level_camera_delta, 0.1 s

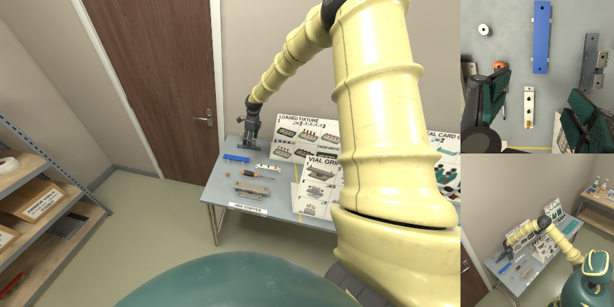R 117 556 714, 1 100 0, 48 -1 88, 80. Camera 749, 0 68 73, 100 0 0

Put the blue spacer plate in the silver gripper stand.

R468540509500485500500
